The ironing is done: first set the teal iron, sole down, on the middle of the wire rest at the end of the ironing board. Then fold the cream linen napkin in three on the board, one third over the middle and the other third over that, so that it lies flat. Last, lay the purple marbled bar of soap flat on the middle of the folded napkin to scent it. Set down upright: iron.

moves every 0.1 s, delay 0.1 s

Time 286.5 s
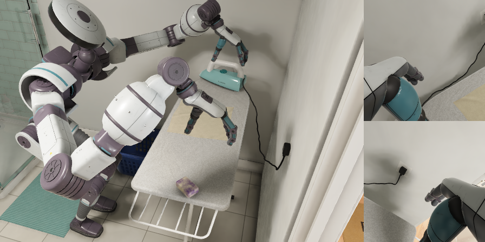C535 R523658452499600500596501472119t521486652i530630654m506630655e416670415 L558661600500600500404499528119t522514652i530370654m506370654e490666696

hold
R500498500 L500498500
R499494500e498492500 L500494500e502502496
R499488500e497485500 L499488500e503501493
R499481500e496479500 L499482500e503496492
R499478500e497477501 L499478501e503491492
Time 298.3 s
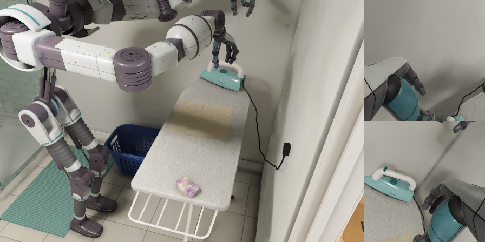C535 R549657589499600500575501567060t522519653i530600654m506601654e462613480 L574613634499600500404500528022t521473653i522415655m508446593e478627696

R509506554500495499500 L513506527t500499500i500501500m500500501
R510505554500495499500e513500549 L513506527t500496500m500500501
R510505554500494499500e511488551 L513505527t500498500i499500500m500500501
R510504554500494499500e509487553 L513505527t501484496i502515496m500500497
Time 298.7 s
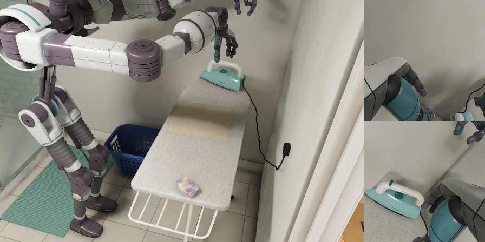C535 R554660614499600500568501573070t522513653i530603654m506603654e470612506 L580616646499600500404499528017t522469653i523418654m508446593e475627700

R510504554501495499500e507495555 L512504528t500499500i500499500m500500499
R510507554501495499500e504504558 L512507527t499502501m500500501
R510512553501494499500e502508560 L513506526
R510516550500494499500 L514505526m500500501
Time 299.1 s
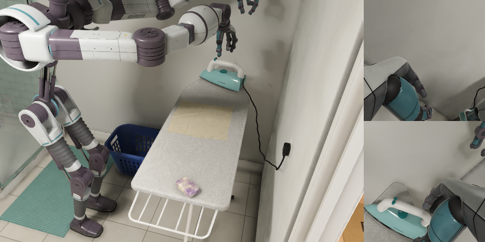C535 R558662636499600500562500578070t522513653i530603654m506603654e471612530 L585618658499600500404500528013t521466653i523419654m508446593e474626701

R507525538500494500500 L512506523
R505526525500495499500 L509502519
R503524510501497499500 L506501513
R501518503501498499500 L504501507
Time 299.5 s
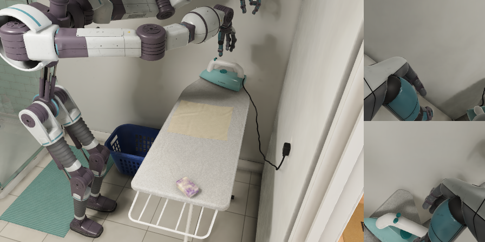C535 R560670649499600499556501583070t522513653i530603654m506603654e470617544 L590620666499600499404500528015t521467653i523418654m508446593e474625701

R501509499 L502501503
R500504500
hold
hold
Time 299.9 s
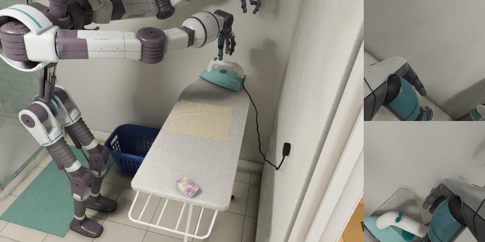C535 R560675650500600500555500584070t522513653i530603654m506603654e469620546 L591620668500600500404500528015t521467653i523418654m508446593e474625701

R501513501500499500500t500502500i500498500m500498500 L500500500
R502525501500498500500t500506500i500495500m500495500
R502533501t500509500i500491500m500492500e497515508
R502530501t500511500i500490500m500490500
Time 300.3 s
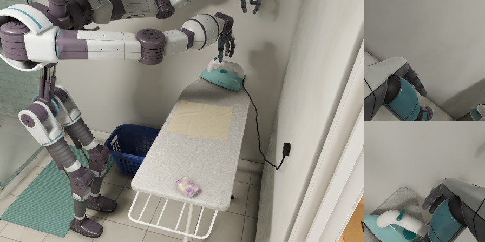C535 R560680651500600500554500584066t522515653i530601654m506601654e469623548 L591620668500600500404500528015t521467653i523418654m508446593e474625701

R501524500t500511500i500489500m500489500
R499517500t500510500i500489500m500489500
R500507500t500509500i500489500m500489500
Rt500509500i500489500m500489500
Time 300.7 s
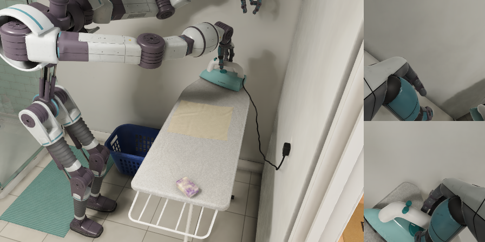C535 R561690651500600500553500585039t522528653i530588655m506587655e468628549 L591620668500600500404500528015t521467653i523418654m508446593e474625701

R500500500t500510500i500489500m500489500
Rt500511500i500495500m500495500
Rt500499500i500495500m500495500
Rt500506497i500495498m500497498
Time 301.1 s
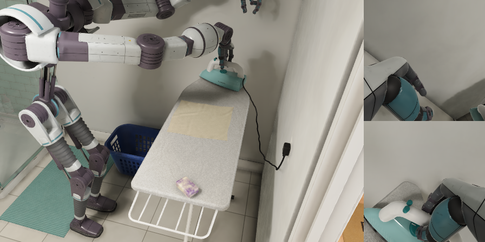C535 R561690651500600500553500585018t522537654i530576655m506576655e468628550 L591620668500600500404500528015t521467653i523418654m508446593e474625701

Rt502521493i500486495m500493497
Rt504534487i500479491m500489495
Rt504536485i499478491m501489495
Rt504536486i499477491m501488495
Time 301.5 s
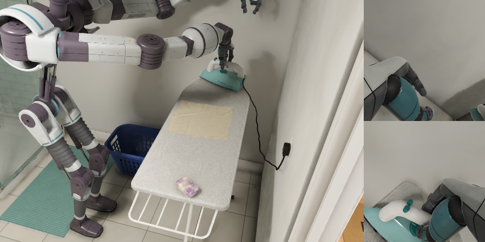C535 R561691651500600500553500585013t522540653i530573654m506573654e468628549 L591620668500600500404500528015t521467653i523418654m508446593e474625701

Rt504533486i499477490
Rt504532487i500476490
Rm500488494
hold
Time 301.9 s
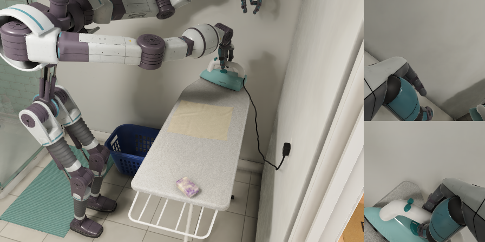C535 R561691651500600500553500585010t521542652i529573654m506573654e468628550 L591620668500600500404500528015t521467653i523418654m508446593e474625701

hold
R499495500
R499490500t504530487i499477490
R499483500
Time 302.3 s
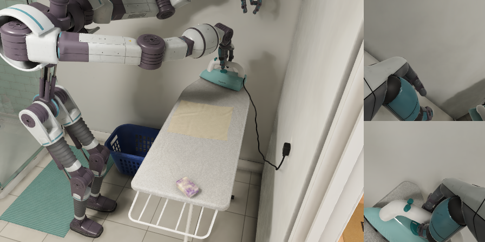C535 R561691651500600500553500585010t521542652i530573654m506573654e468629550 L591620668500600500404500528015t521467653i523418654m508446593e474625701

R499473499
R499462499
R499460499
R499466500e502481498
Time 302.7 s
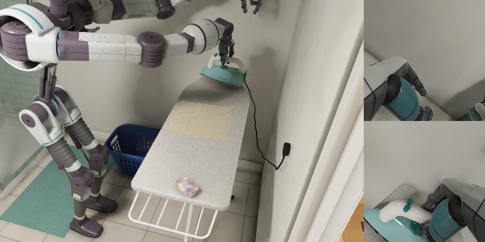C535 R561683651500600500553500585010t522543651i531573654m506573654e469625548 L591620669500600500404500528015t521467653i523418654m508446593e474625701

R498480500e501488499
R499490500e501494500
Re500498500
hold
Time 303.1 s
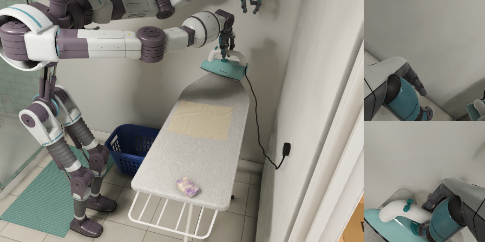C535 R561675651500600500553500585010t522543651i531573654m506573654e469620548 L591620669500600500404500528015t521467653i523418654m508446593e474625701

hold
hold
R497495500
hold
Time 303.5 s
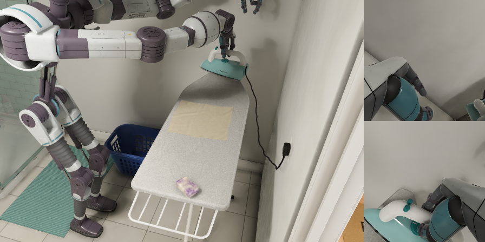C535 R561675651500600500553500585009t521543651i531573654m505573654e469620548 L591620668500600500404500528015t521467653i523418654m508446593e474625701

R498495499
Rt505530488i498476490 L499499499
R499495499
hold
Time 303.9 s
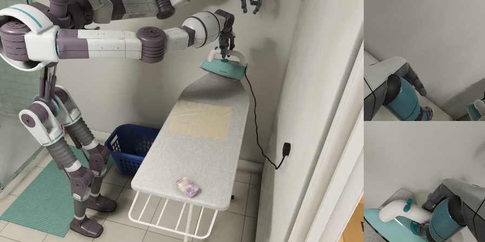C535 R561675651500600500553500585009t521543651i529573654m505573654e469620547 L591620669500600500404500528015t521467653i523418654m508446593e474625701

hold
R497490496t504529489i503476490m501491495
R496481488
R493473474t502528489e506488463
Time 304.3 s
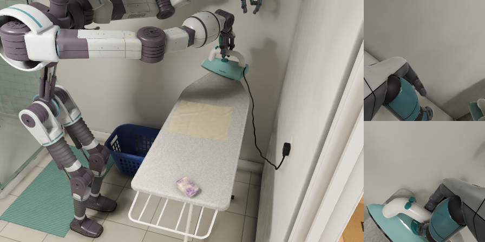C535 R560674650500600500553500585008t523543652i527573654m506571653e469620546 L591620668500600500404500528015t521467653i523418654m508446593e474625701

R488472459500499500500e506488446
R484478447500498500500e503492435
R484485442500498500500e499493432
R483491442500498501500e496493434
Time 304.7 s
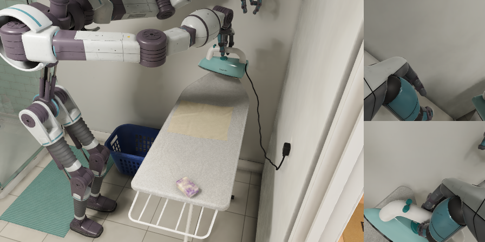C535 R556665633501600500552500585008t522543651i531572654m506572654e471616520 L591620668500600500404500528015t521467653i523418654m508446593e474625701

R483496442500498501500e493497437
R483496442500498501500e490500440
R483494442500498501500e487500443
R482495442500498501500e484502445
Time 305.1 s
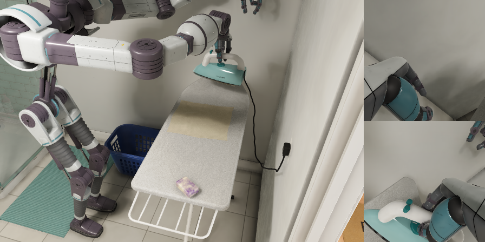C535 R550665610501600500550500587008t521544651i531572654m506571654e467616495 L591620668500600500404500528015t521467653i523418654m508446593e474625701

R483495442500497501500t505527490i498479491e482502447
R483495442e480502450
R483496442500498501500e478503451
R484496442500498501500e476502453
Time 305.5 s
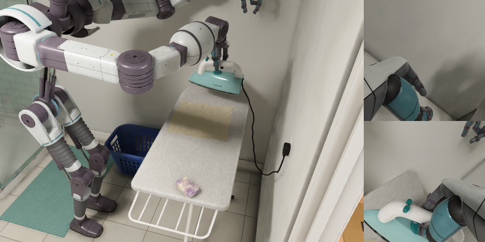C535 R544665590501600500547500588007t522544652i532571654m506571653e462617479 L591620668500600500404500528015t521467653i523418654m508446593e474625701

R483496442500498501500e475502455
R483495442500498501500e473502457
R483495442500498500500e472502459
R483495443500498500500t505526490i497479491e471502461
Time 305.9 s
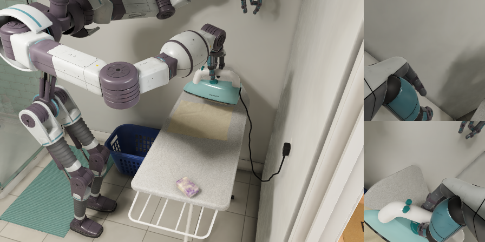C535 R537665567500600500545500589007t522544652i532571654m506571653e451619460 L591620668500600500404500528015t521467653i523418654m508446593e474625701

R483496443499498501500t505525490e470502463
R483496443499498501500e469502465
R484495442500498501500e468501467
R484495442500498500500e467501468
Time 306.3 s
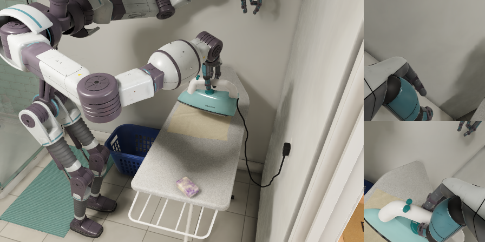C535 R531665544500600500542500591007t522544652i531572654m506571653e439620444 L591620668500600500404500528015t521467653i523418654m508446593e474625701

R483495442500497500500e467500470
R483496443e467500473
R484495443500498501500e467499475
R484494443500498501500e467499477
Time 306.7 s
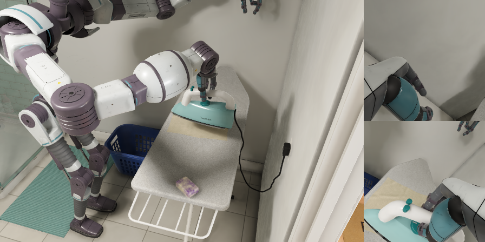C535 R524665521501600500539500592007t522544652i531572654m506571653e425621432 L591620668500600500404500528015t521467653i523418654m508446593e474625701

R483496443500498501500e468500479
R483495443499498500500e469500481
R483495443499498500500e469497482
R483496444500498500500e471497484
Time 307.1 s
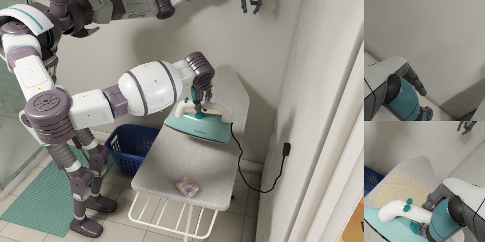C535 R518665497500600500537500593007t522544651i531571654m506571653e412622423 L591620668500600500404500528015t521467653i523418654m508446593e474625701

R484495444500498500500e472497486
R484494444500498500500e474497488
R484495444499498501500e476496489
R483496443499498501500e478496490
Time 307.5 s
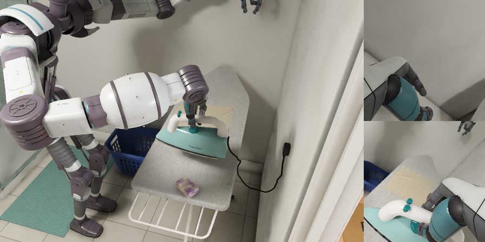C535 R511665474501600501534499594007t522544651i531571653m506571653e400621417 L591620668500600500404500528015t521467653i523418654m508446593e474625701

R483496444e479497492
R484495445500498500500e480497493
R484497445e483496494
R483505446499498500500e486499495
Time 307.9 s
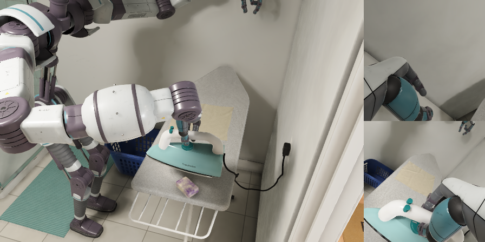C535 R505664451500600501531499595007t522544651i531571653m506571653e391620413 L591620668500600500404500528015t521467653i523418654m508446593e474625701

R485510447499498500500t505526490i498478490m501490495e488501496
R487522453e491505498
R489536462499499501500e494511500
R492539475e497511501
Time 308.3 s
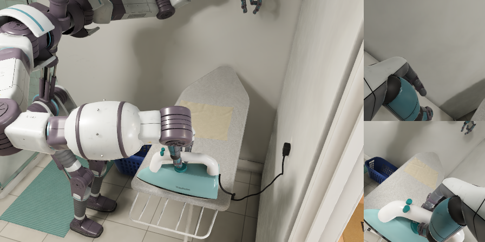C535 R499671429500600501529499596006t522544651i532571653m507571653e385622412 L591620668499600500404500528015t521467653i523418654m508446593e474625701

R496537487e499511501
R498529496e500509501
R500520501e501507501
R500508502e500503501
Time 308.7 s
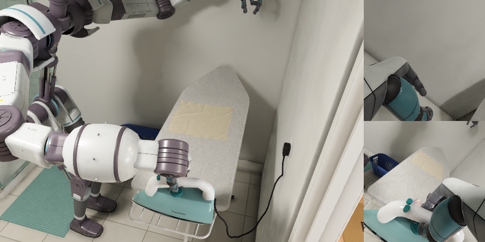C535 R497688422499600500528500596005t522544651i532570653m507570653e385627412 L591620668499600500404499528015t521467653i523418654m508446593e474625701

Re500501500
hold
R499495500
hold
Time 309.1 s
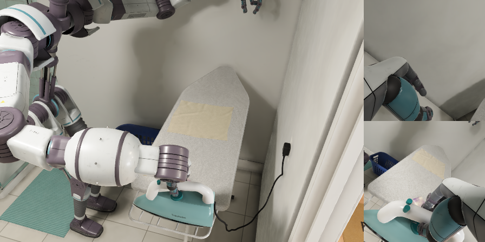C535 R497691422500600500528500596005t522544651i532570653m507570653e385628412 L591620668500600500404500528015t521467653i523418654m508446593e474625701

Rt506526490
hold
R500495502
hold
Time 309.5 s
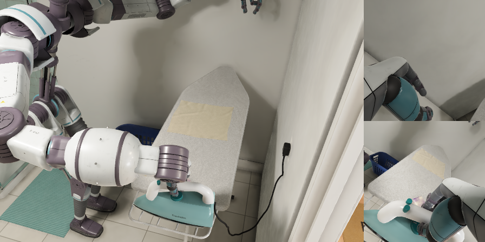C535 R497691422500600500528500596005t523544651i532570653m507570653e385628412 L591620668500600500404500528015t521467653i523418654m508446593e474625701

R500495502
hold
hold
hold
